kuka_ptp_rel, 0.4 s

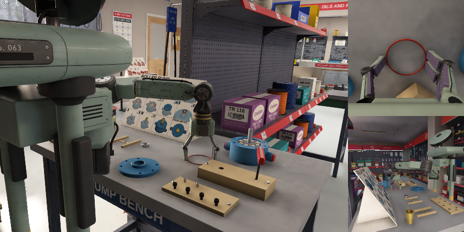R joints -50 108 83 113 -109 -90 73, 658 -72 11, 0 0 -100, 67 -74 0, 92. Torso joints 595. Base. Camera -161 -561 399, 78 58 -24, 61 -79 3

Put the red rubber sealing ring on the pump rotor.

PTP_REL {A1 -0.02, A2 0.27, A3 -0.64, A4 -0.25, A5 -0.47, A6 -0.49, A7 0.06}
GRIP(88.7)
